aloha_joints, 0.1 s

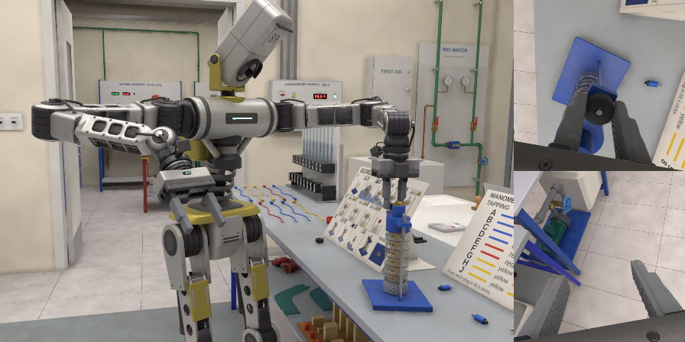R joints 76 90 -87 128 47 -48 -126, 454 -360 257, 72 1 -69, 1 -100 0, 65. L joints 94 37 -98 84 94 -85 15, 512 190 233, 0 0 -100, 53 85 0, 27. Torso joints 478. Base. Camera 1182 -833 476, -76 63 -13, 64 77 1
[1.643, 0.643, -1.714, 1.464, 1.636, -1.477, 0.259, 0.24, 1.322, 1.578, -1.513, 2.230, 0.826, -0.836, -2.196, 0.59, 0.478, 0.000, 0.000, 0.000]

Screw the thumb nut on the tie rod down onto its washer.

[1.643, 0.644, -1.712, 1.465, 1.636, -1.478, -0.221, 0.12, 1.323, 1.578, -1.512, 2.230, 0.828, -0.836, -2.197, 0.59, 0.477, 0.000, 0.000, 0.000]
